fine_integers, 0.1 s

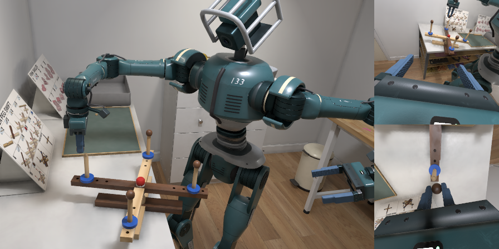R 529 -263 244, 0 0 -100, 61 79 0, 24. L 209 426 302, 49 -79 -37, -85 -53 0, 110. Base. Camera 1011 539 796, -72 -54 -44, -64 76 10
52882,-26286,24369,-10138,-29727,6,2420,20894,42598,30228,19513,-10851,13160,11000,0,0,0

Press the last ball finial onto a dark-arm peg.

52890,-26273,24368,-10130,-29732,10,111,20920,42576,30240,19512,-10853,13160,11000,-6,-2,0
